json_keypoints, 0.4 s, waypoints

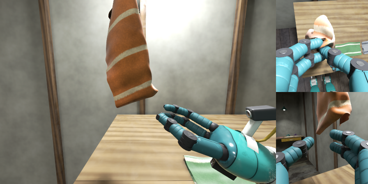R 390 -62 1035, 44 83 34, 89 -47 0, 25, tips 0 -22 146, 12 20 146, -12 20 146. L 470 52 1451, 51 -18 -84, -19 -98 10, 0, tips 0 4 143, 12 -7 145, -12 0 143. Base. Head 0 6. Camera 200 0 1107, 99 0 -11, 0 -100 0
{"right": {"points": [337.6, -162.4, 994.2, 370.3, -52.0, 1034.9, 409.9, -72.8, 1034.9], "thumb": [0.0, -21.6, 145.8], "index": [11.5, 20.3, 146.2], "middle": [-11.5, 20.2, 146.3]}, "left": {"points": [408.7, 74.2, 1552.1, 468.2, 42.3, 1452.4, 472.0, 61.8, 1450.4], "thumb": [0.0, 4.4, 142.6], "index": [11.5, -6.8, 145.3], "middle": [-11.5, -0.4, 143.1]}, "base": [0.0, 0.0, 0.000], "head": [-0.001, 0.106]}

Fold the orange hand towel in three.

{"right": {"points": [337.6, -162.4, 994.2, 370.3, -52.0, 1034.8, 409.9, -72.8, 1034.9], "thumb": [0.0, -21.3, 145.0], "index": [11.5, 20.4, 146.1], "middle": [-11.5, 20.5, 146.4]}, "left": {"points": [408.7, 74.1, 1552.1, 468.3, 42.1, 1452.4, 472.1, 61.7, 1450.4], "thumb": [0.0, -5.3, 137.4], "index": [11.5, 3.2, 140.8], "middle": [-11.5, 3.7, 141.0]}, "base": [-0.2, 0.0, 0.000], "head": [-0.001, 0.108]}
